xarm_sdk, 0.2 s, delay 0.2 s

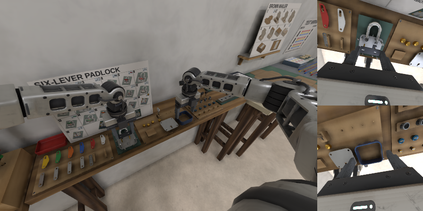R 476 -355 54, 0 0 -100, 6 -100 0, 91. L 469 -38 67, 0 0 -100, 6 -100 0, 57. Base. Camera 117 -36 488, 70 -32 -64, -42 -91 0
right.set_servo_cartesian([475.5, -355.5, 54.5, 179.9, -0.2, 3.3])
right.set_gripper_position(705)
left.set_servo_cartesian([469.4, -38.1, 67.2, 179.9, -0.1, 3.7])
left.set_gripper_position(443)
base.move(0.0, 0.0, 0.0)

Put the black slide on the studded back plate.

right.set_servo_cartesian([475.7, -355.2, 54.6, 179.8, -0.2, 3.3])
left.set_servo_cartesian([470.7, -38.6, 55.7, 179.9, -0.1, 3.7])
left.set_gripper_position(398)
